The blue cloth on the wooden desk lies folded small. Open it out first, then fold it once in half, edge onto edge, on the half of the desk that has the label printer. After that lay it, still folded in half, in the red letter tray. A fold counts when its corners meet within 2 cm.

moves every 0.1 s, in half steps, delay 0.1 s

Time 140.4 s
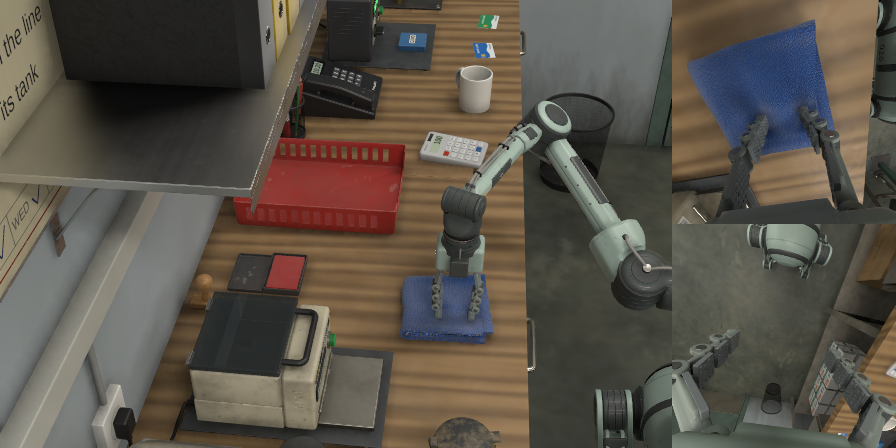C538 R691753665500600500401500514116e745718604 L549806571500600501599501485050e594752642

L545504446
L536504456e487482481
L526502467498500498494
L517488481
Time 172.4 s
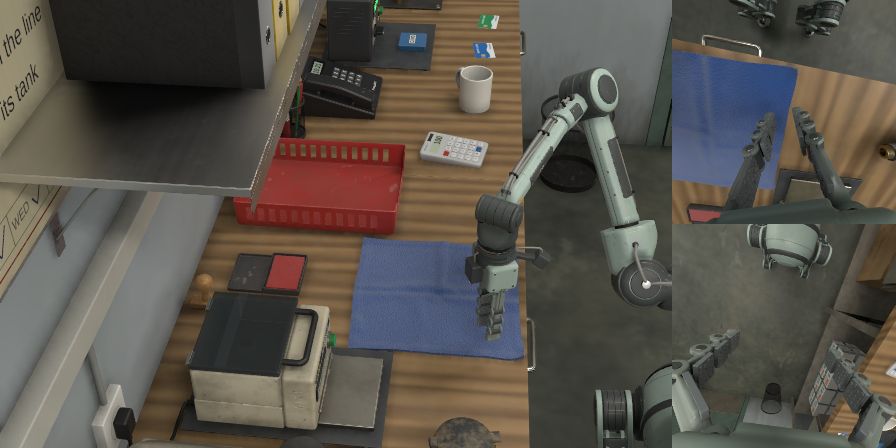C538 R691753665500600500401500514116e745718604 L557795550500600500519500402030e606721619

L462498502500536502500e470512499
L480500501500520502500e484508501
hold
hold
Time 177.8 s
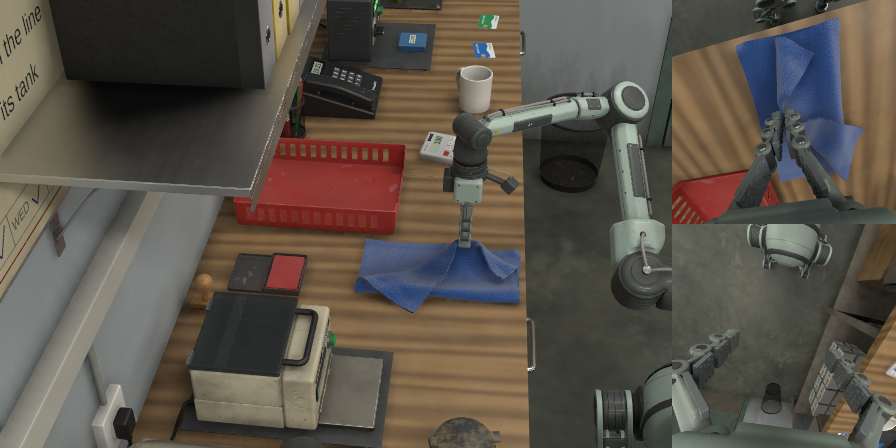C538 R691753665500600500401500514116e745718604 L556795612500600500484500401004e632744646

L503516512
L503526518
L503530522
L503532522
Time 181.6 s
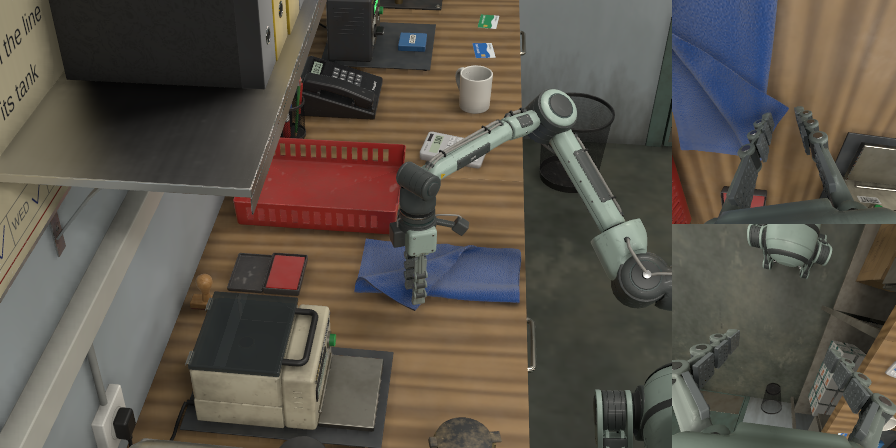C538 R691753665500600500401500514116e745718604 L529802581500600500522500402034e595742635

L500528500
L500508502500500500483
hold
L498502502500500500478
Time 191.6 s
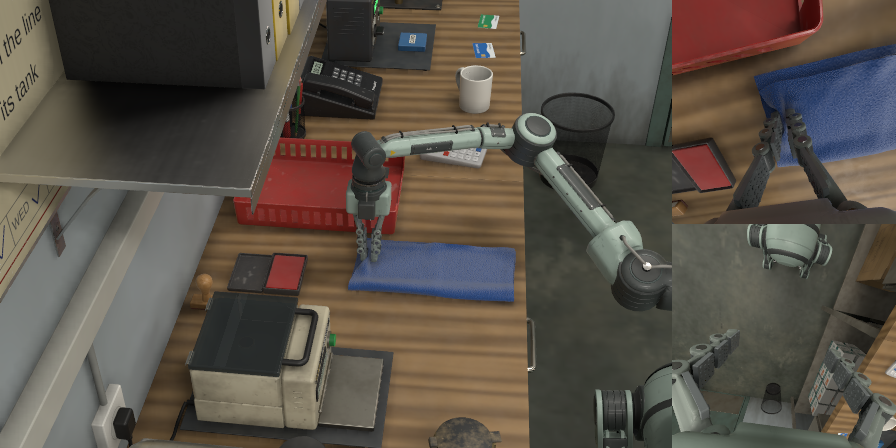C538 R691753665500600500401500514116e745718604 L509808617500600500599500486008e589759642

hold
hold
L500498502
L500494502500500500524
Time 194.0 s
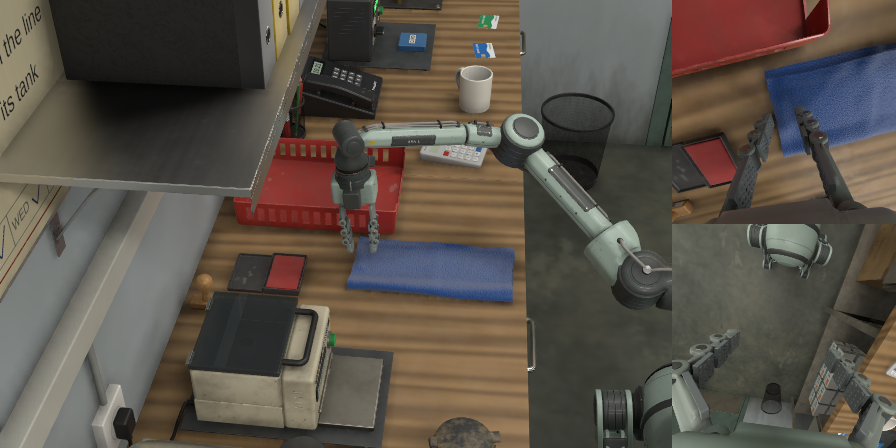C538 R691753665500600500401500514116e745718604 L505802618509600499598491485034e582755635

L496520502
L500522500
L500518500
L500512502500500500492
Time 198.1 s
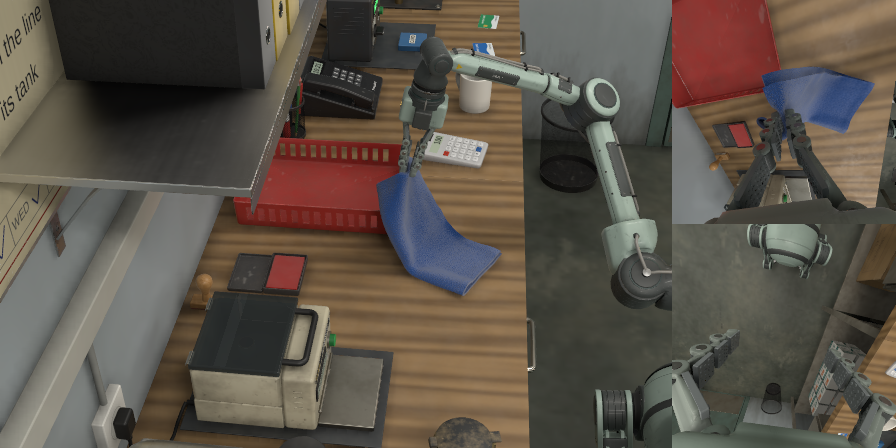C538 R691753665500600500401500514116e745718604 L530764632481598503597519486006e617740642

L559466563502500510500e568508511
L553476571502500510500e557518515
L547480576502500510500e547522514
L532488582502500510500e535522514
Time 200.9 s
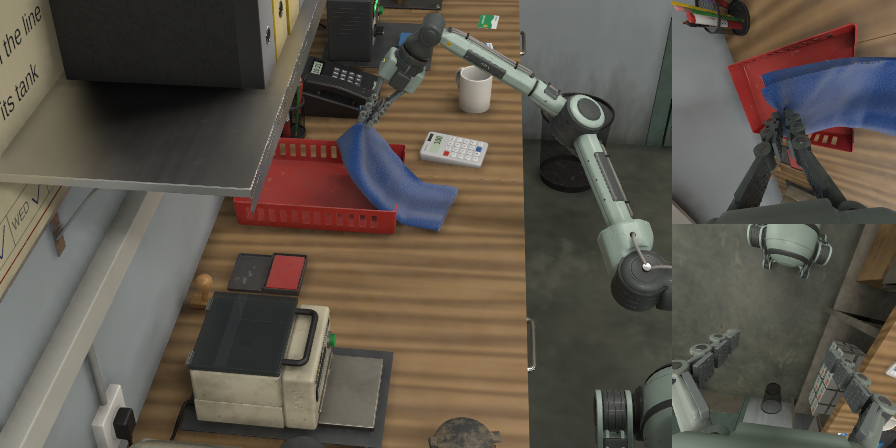C538 R691753665500600500401500514116e745718604 L508767677447585507584553488005e612754649

L421554512503502512500
L422558508503500512500
L424556508503500514500
L428554507501500512500
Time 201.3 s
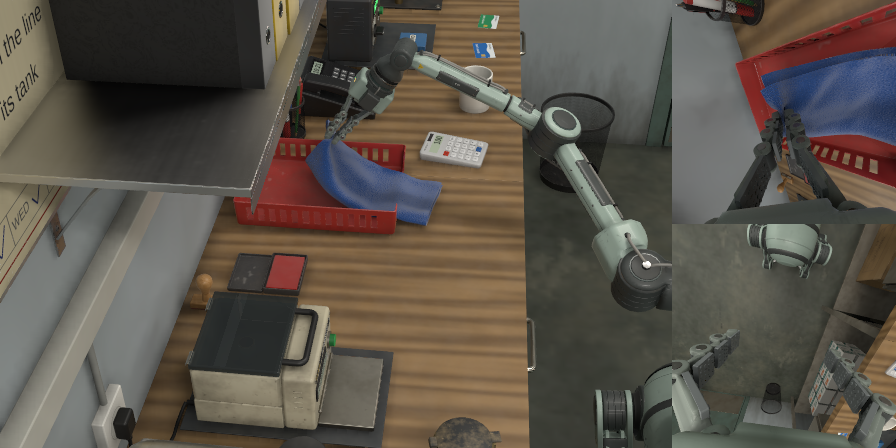C538 R691753665500600500401500514116e745718604 L490778680440580508579560489005e601762649

L434552505501500512500
L438548505503502512500
L446542504504502510500e466524492
L458532502502500508500e476514491
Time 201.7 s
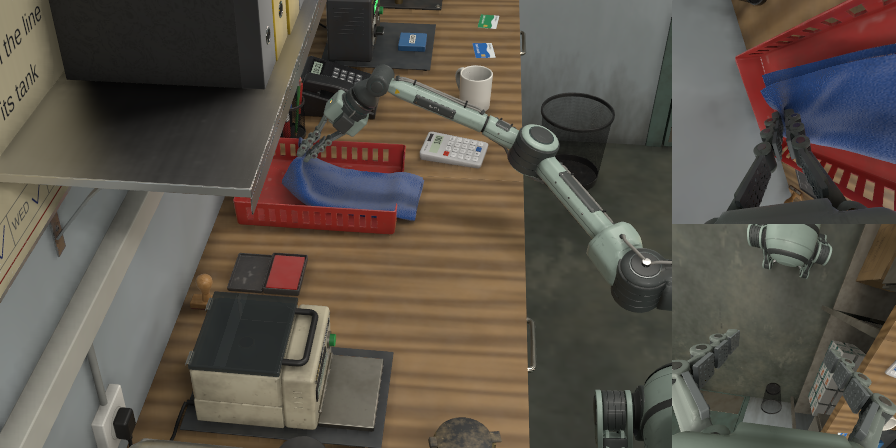C538 R691753665500600500401500514116e745718604 L475790682434575509574567489005e591770648

L474522503e484512493
L488510501e492510498
hold
hold
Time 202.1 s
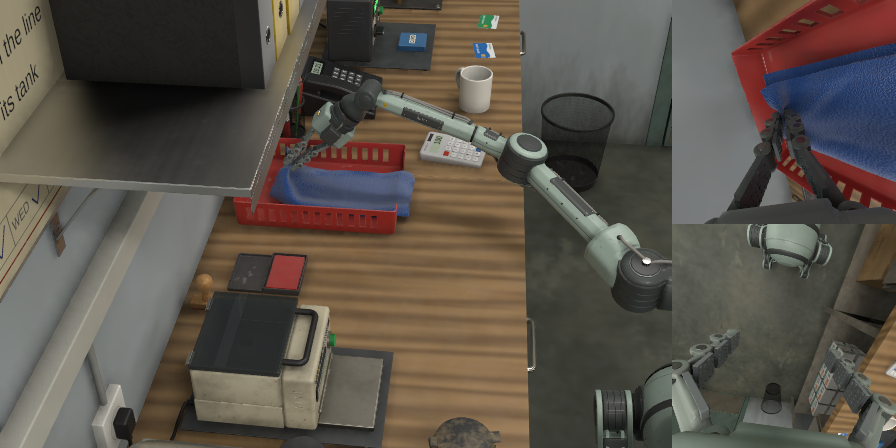C538 R691753665500600500401500514116e745718604 L469796682432572510572569490005e587773646

hold
L500500500500500502500
hold
hold
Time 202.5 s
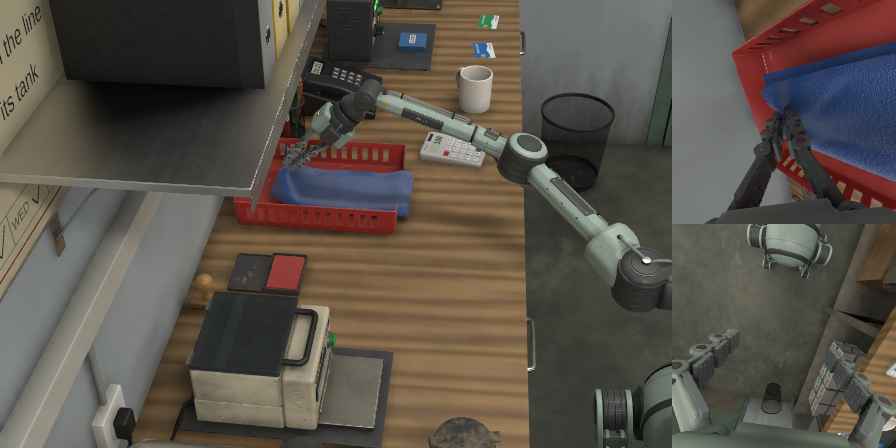C538 R691753665500600500401500514116e745718604 L469795682431572510571569490005e587773646

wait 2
L498500502
L486500501500500502500
L474502501502500504500
L462508502502500504500
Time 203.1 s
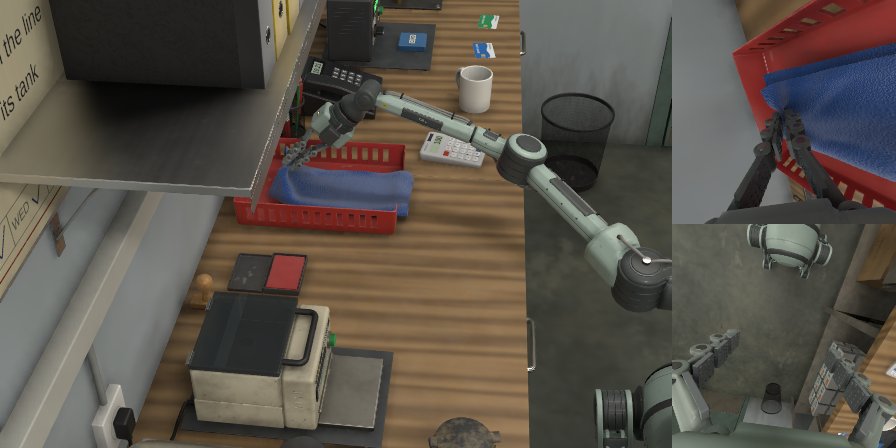C538 R691753665500600500401500514116e746718604 L467795682431572510571570490005e586773645

L458516506502502506500
L464528508
L475534511
L486528509
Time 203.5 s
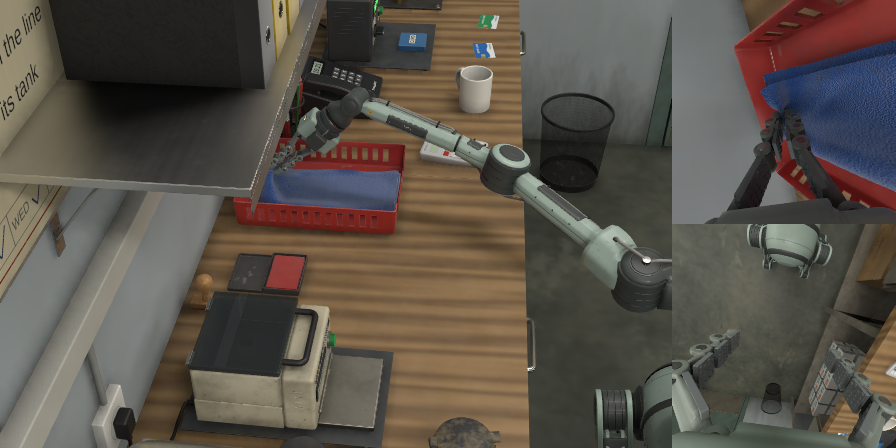C538 R691753665500600500401500514116e746718604 L459799683429570510569572490005e577776639

L494520506
L498510502
hold
hold
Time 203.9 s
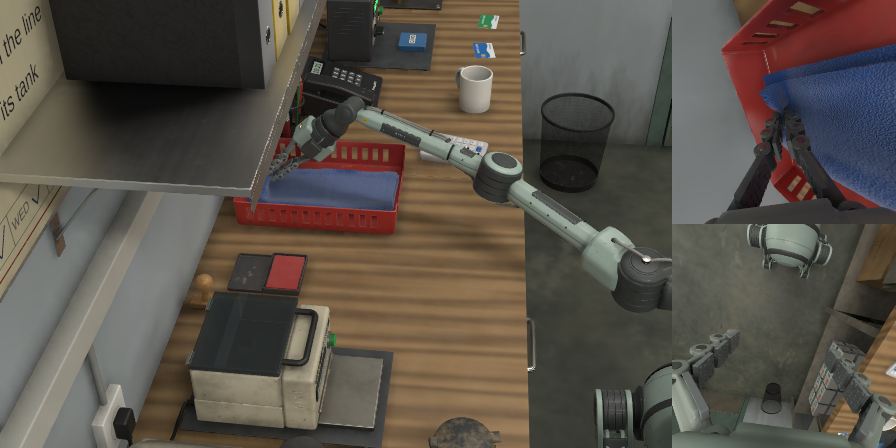C538 R691753665500600500401500514116e746718604 L457804684429570511569572490005e574778638

L500498502500500500517
L500498502
L500498500
L500496500
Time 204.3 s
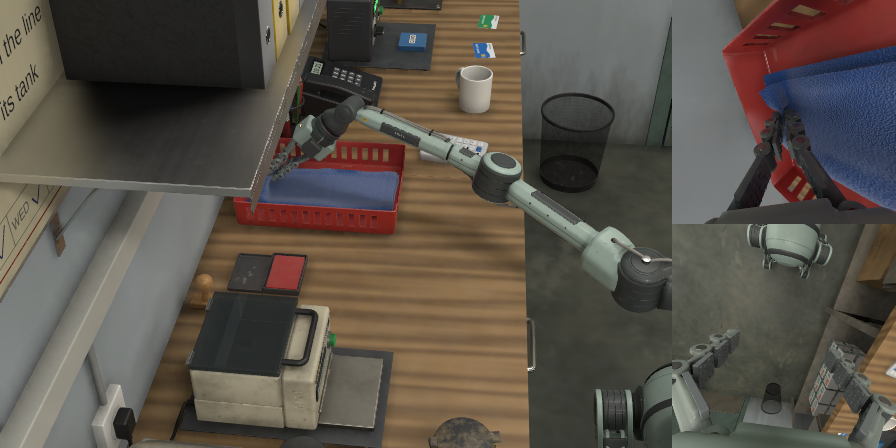C538 R691753665500600500401500514116e746718604 L457804685429570511569572490008e574778637

hold
L502496498
L510486496
L522470499500500500504
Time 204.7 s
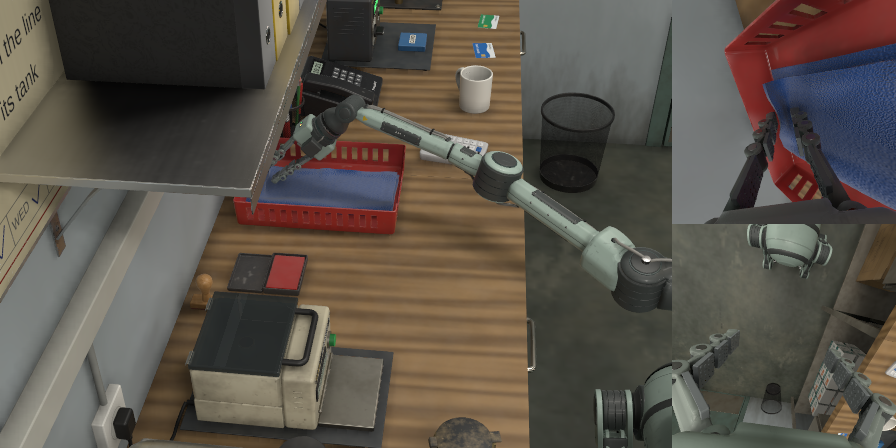C538 R691753665500600500401500514116e746718604 L458803684429570511569572490022e574778638

L534452496500500498500
L545440490498498496513e543462522
L551432486498498490500
L553430484497500486522
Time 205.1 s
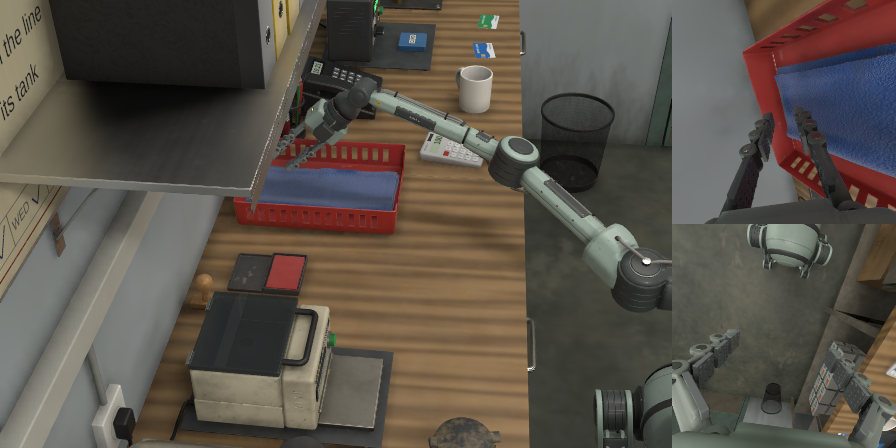C538 R691753665500600500401500514116e745718604 L466791683431571511571570490036e582773643

L553430480497500484500
L555430481497500484525
L559432481497500482500
L563436481497498482529
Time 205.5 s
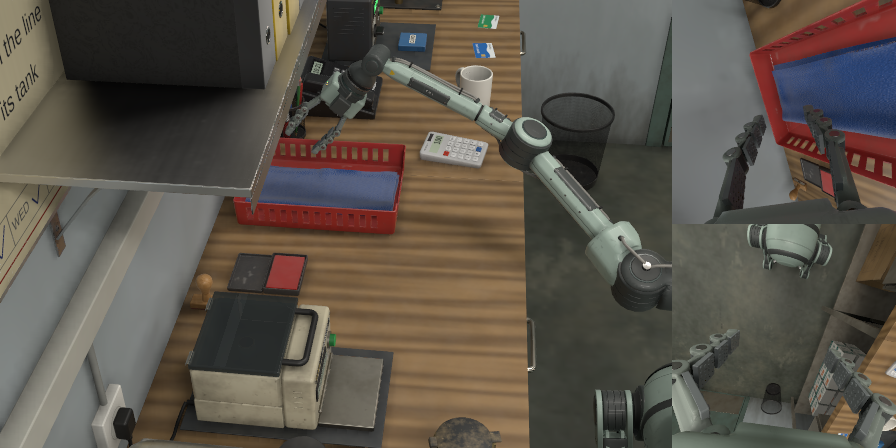C538 R691753665500600500401500514116e745718604 L478776679440579510578561488064e587761642

L567442481497498480500
L571446483495500478529e509450476
L573448481495500478500e507450474
L571448481497500480523e505456476
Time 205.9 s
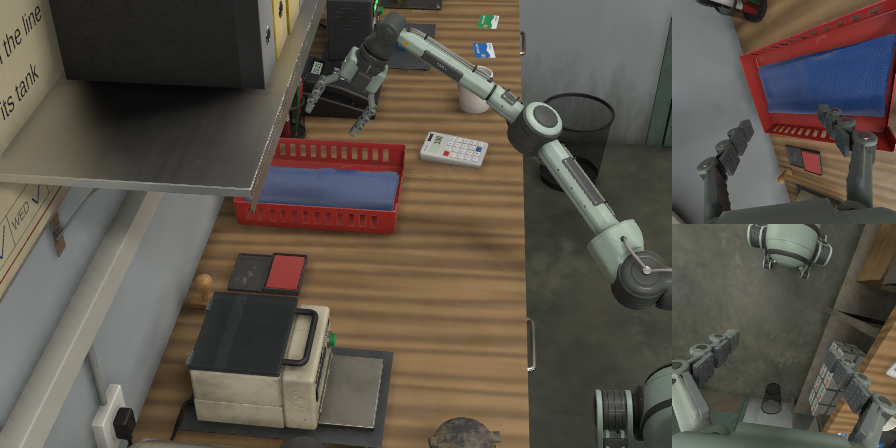C538 R691753665500600500401500514116e745718604 L493763675452588507587548487099e590751638

L557458485497500482500e499468476
L541472490497500486500e495478480
L520488493
hold
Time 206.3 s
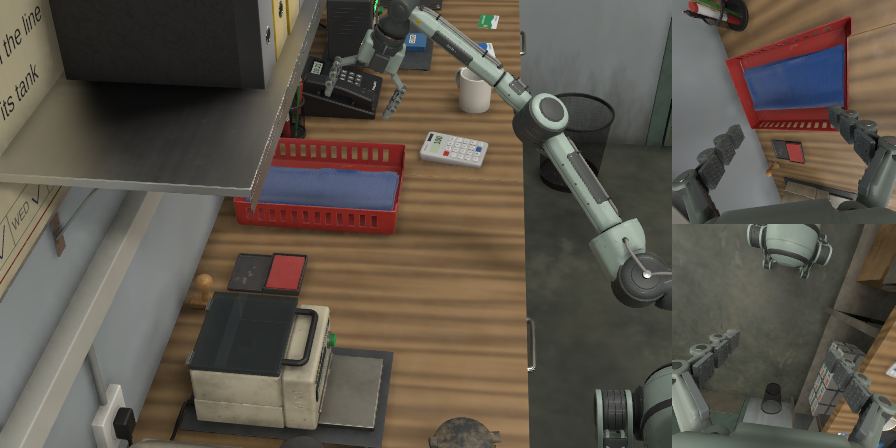C538 R691753665500600500401500514116e745718604 L505755672463593506592538486116e591743634

hold
L500500500
hold
hold
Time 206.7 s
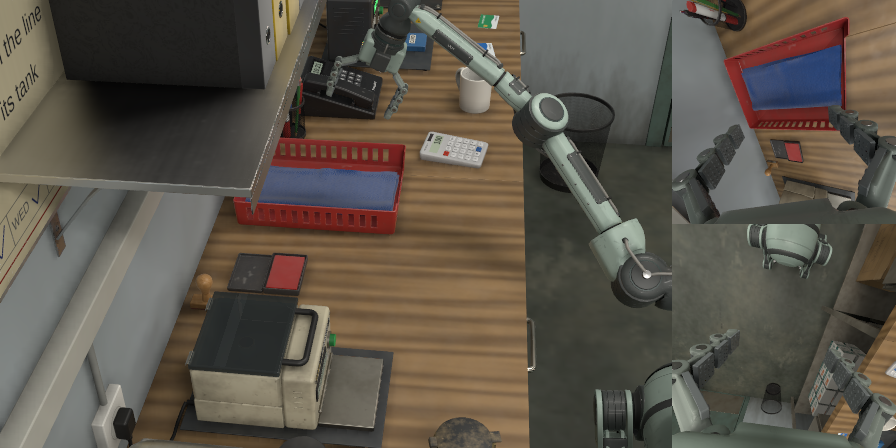C538 R691753665500600500401500514116e745718604 L505755672463593506592537486116e591743633

hold
hold
hold
hold
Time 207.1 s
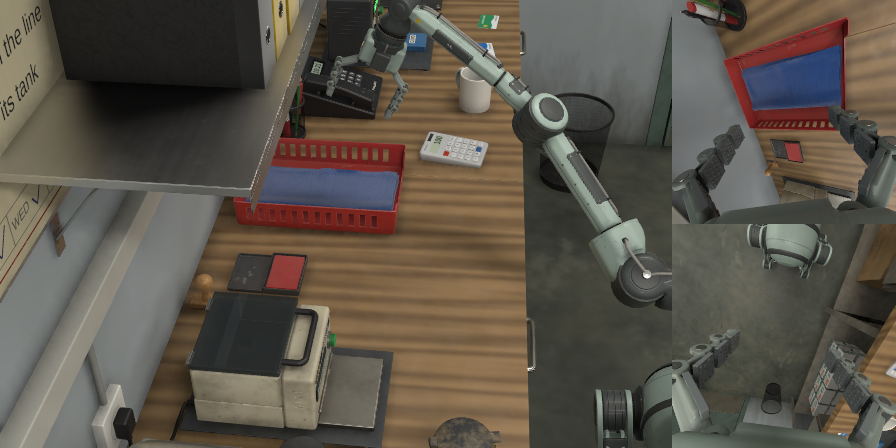C538 R691753665500600500401500514116e745718604 L505755672463593506592537486116e591743633

hold
hold
hold
hold
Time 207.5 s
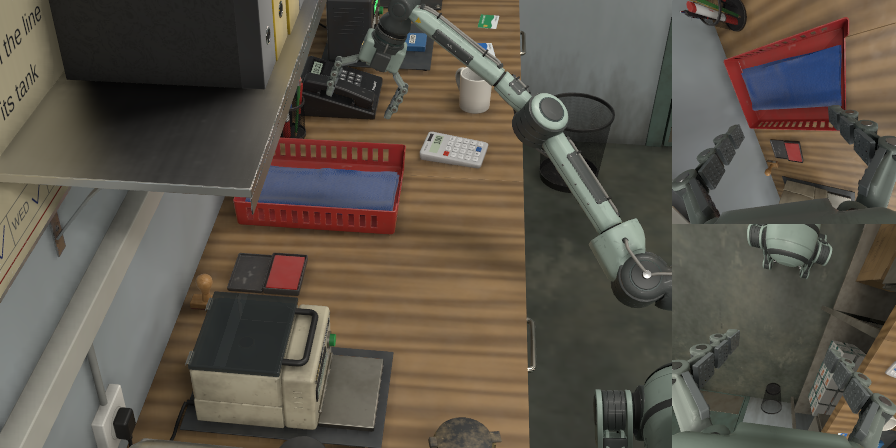C538 R691753665500600500401500514116e745718604 L505755672463593506592537486116e591743633

done
